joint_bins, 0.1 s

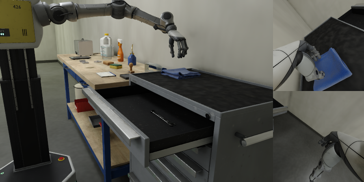R joints 91 80 -66 132 -103 81 -105, 479 -201 361, 0 0 -100, 100 0 0, 104, tips 9 -10 133, 25 112 135, 7 113 135, -11 113 131. L joints -13 99 -21 56 -24 41 117, 455 827 222, 6 1 -100, -100 -8 -6, 44, tips 14 -21 134, 25 -81 135, 7 -81 135, -11 -81 132. Torso joints 814. Camera 1473 69 361, -86 43 -27, 44 90 0

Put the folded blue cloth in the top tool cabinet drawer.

128 128 128 128 128 128 128 255 128 128 128 128 128 128 128 128 128 128 128 128 112 132 137 131 134 128 126 108 128 128 128 128 128 128 128 128 128 128 128 128 128
